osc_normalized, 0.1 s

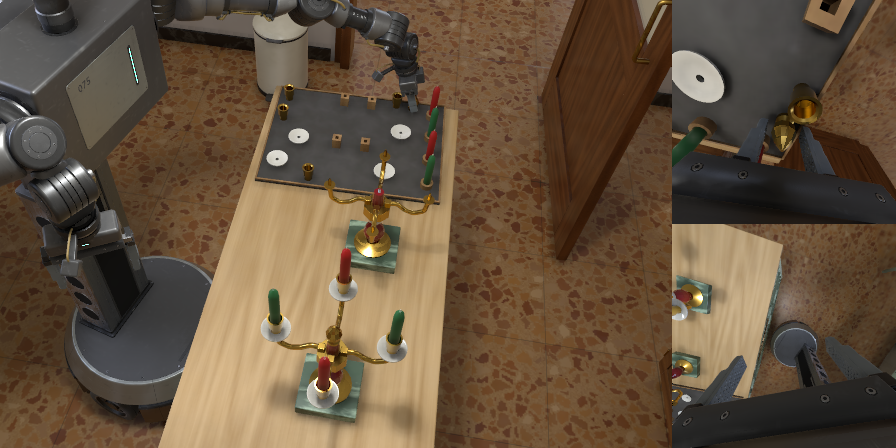R 360 -359 1240, 0 0 -100, -72 -70 0, 110. L 586 693 858, 25 11 -96, -38 93 0, 44. Base. Camera 951 -783 2200, -23 57 -79, 91 41 4

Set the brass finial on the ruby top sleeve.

[0.000, 0.000, 0.000, 0.000, 0.000, 0.000, -1.00, 0.000, 0.000, 0.000, 0.000, 0.000, 0.000, 0.67, 0.000, 0.000, 0.000]
